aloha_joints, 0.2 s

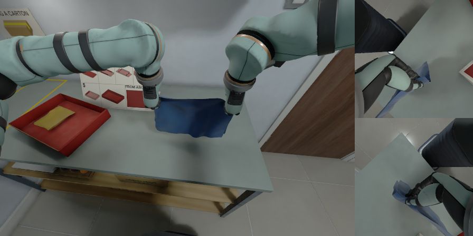R joints 146 48 -124 107 -76 64 49, 518 -95 1033, 76 0 -65, -65 0 -76, 0, tips 12 32 106, 20 41 105, 6 41 107. L joints 105 60 -72 110 128 -108 -72, 519 136 1033, 76 0 -65, 65 0 76, 0, tips 13 -29 105, 16 -42 105, 4 -40 105. Torso joints 194. Base. Head 8 36. Camera 178 12 1313, 68 11 -73, 14 -99 -3
[1.838, 1.046, -1.258, 1.919, 2.241, -1.888, -1.255, 0.00, 0.013, -0.029, 0.105, 0.016, -0.042, 0.105, 0.004, -0.040, 0.105, 2.544, 0.841, -2.157, 1.861, -1.331, 1.112, 0.854, 0.00, 0.012, 0.032, 0.106, 0.020, 0.041, 0.105, 0.006, 0.041, 0.107, 0.194, 0.000, 0.000, 0.000, 0.138, 0.629]

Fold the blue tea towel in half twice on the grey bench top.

[1.838, 1.046, -1.258, 1.919, 2.241, -1.888, -1.255, 0.00, 0.015, -0.052, 0.097, 0.016, -0.027, 0.099, 0.004, -0.034, 0.102, 2.544, 0.840, -2.157, 1.860, -1.331, 1.112, 0.854, 0.00, 0.015, 0.057, 0.096, 0.016, 0.028, 0.099, 0.004, 0.032, 0.102, 0.194, 0.000, 0.000, 0.000, 0.138, 0.629]
